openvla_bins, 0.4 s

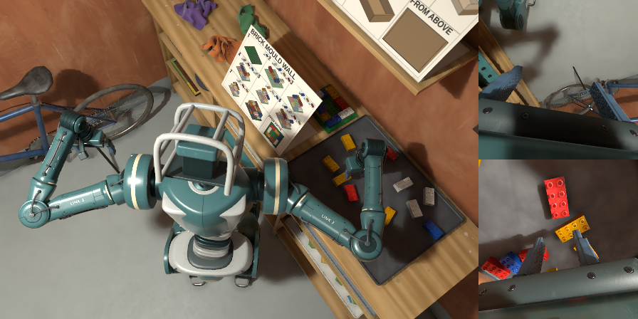R 419 52 1343, 0 41 91, -98 17 -8, 46. L -518 -32 1342, 0 42 91, -100 -3 2, 110. Base. Camera 1320, 0 -42 -91

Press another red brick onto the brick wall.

127 164 121 129 132 135 106 128 128 128 128 128 128 255 128 128 128
